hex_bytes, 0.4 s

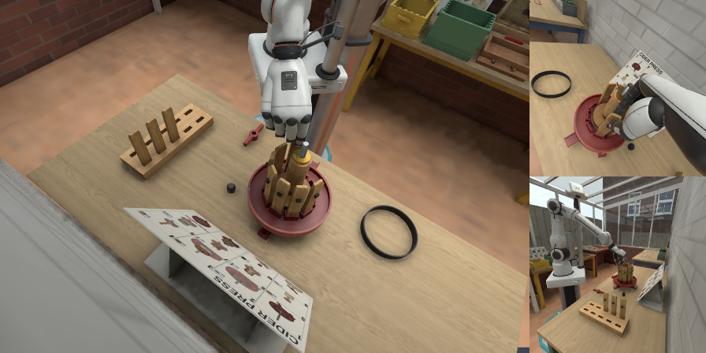R 130 540 468, 18 98 -2, -4 -2 -100, 0, tips 21 51 176, 23 79 178, 9 64 89, -14 61 80, -31 59 72. Base. Camera 783, 7 84 54, 100 -8 0

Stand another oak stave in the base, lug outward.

7F07FC878800800800FFF800800800800800800800800800800800800800800800800800800
